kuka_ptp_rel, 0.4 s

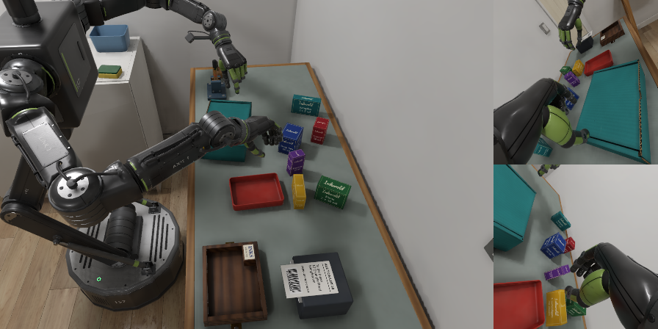R joints 71 58 -69 94 86 -39 -32, 599 -236 168, 43 2 -90, 51 82 26, 26, tips 15 26 124, 21 67 126, 4 67 125, -12 68 122, -28 70 110. L joints 88 46 -94 93 115 -37 -35, 535 87 152, 10 -24 -97, -38 89 -26, 35, tips 15 -13 124, 15 -81 125, 6 -43 74, -10 -41 66, -21 -39 59. Torso joints 438. Base. Camera 475 -893 789, 8 69 -72, 99 -11 1

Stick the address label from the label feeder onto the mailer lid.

R: PTP_REL {A1 -3.58, A2 2.49, A3 1.30, A4 -4.82, A5 -21.63, A6 14.56, A7 -2.02}
R: GRIP(26.0)
L: GRIP(35.2)
